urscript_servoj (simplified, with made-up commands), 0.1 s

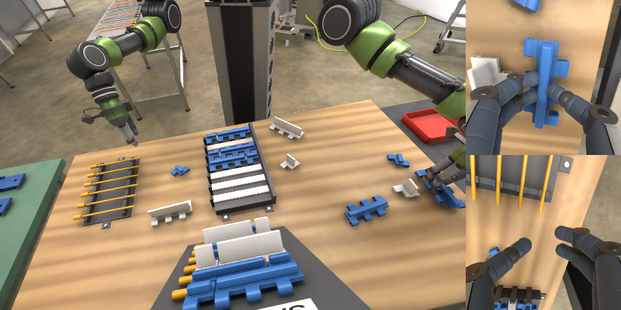R joints 0 -6 105 26 -75 131, 458 -181 122, -6 -7 -100, -68 -73 9, 27, tips 0 -22 145, 12 21 146, -12 21 146. L joints 59 20 58 -33 -62 -112, 315 694 44, 4 -8 -100, -42 90 -9, 6, tips 0 12 145, 12 -12 147, -12 -12 146. Torso joints 793. Base. Camera 778 328 576, -57 -29 -77, -35 93 -10
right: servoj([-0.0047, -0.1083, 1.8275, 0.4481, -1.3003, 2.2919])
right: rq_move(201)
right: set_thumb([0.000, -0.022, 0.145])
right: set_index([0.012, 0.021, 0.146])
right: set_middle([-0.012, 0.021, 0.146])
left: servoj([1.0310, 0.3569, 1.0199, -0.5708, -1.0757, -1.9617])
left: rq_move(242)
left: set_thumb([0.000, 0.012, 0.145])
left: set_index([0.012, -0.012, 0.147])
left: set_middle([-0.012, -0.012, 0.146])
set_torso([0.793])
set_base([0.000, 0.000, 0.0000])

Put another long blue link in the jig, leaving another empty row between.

right: servoj([-0.0017, -0.1091, 1.8283, 0.4502, -1.3011, 2.2890])
left: servoj([0.9800, 0.2300, 1.3190, -0.5006, -1.1757, -2.1494])
left: rq_move(255)
left: set_thumb([0.000, -0.007, 0.135])
left: set_index([0.012, 0.004, 0.139])
left: set_middle([-0.012, 0.004, 0.139])
set_base([0.000, 0.000, 0.0001])
